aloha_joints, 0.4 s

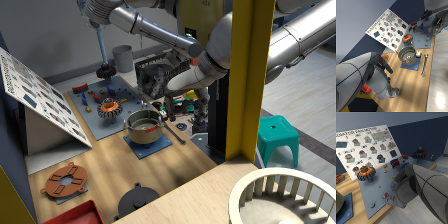R joints 104 8 -103 129 -117 114 46, 411 -17 45, 66 29 -69, 41 -91 0, 18, tips 15 27 135, 17 74 135, 6 48 80, -11 44 71. L joints 111 92 -123 105 -43 40 131, 550 321 166, 0 0 -100, -58 82 0, 31, tips 13 -18 134, 16 -83 135, 7 -47 80, -11 -44 71. Torso joints 658. Base. Camera 930 704 553, -53 -63 -56, -72 69 -8
[1.945, 1.614, -2.155, 1.840, -0.748, 0.691, 2.282, 0.30, 0.013, -0.018, 0.134, 0.016, -0.083, 0.135, 0.007, -0.047, 0.080, -0.011, -0.044, 0.071, 1.810, 0.137, -1.799, 2.257, -2.036, 1.988, 0.811, 0.17, 0.015, 0.027, 0.135, 0.017, 0.074, 0.135, 0.006, 0.048, 0.080, -0.011, 0.044, 0.071, 0.658, 0.000, 0.000, 0.000]

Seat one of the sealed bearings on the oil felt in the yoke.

[1.942, 1.615, -2.156, 1.841, -0.748, 0.688, 2.280, 0.30, 0.013, -0.018, 0.134, 0.017, -0.083, 0.135, 0.006, -0.047, 0.080, -0.011, -0.043, 0.071, 1.822, 0.124, -1.824, 2.252, -2.047, 1.964, 0.825, 0.17, 0.014, 0.027, 0.135, 0.016, 0.074, 0.136, 0.006, 0.047, 0.080, -0.011, 0.043, 0.071, 0.659, 0.000, 0.000, 0.000]
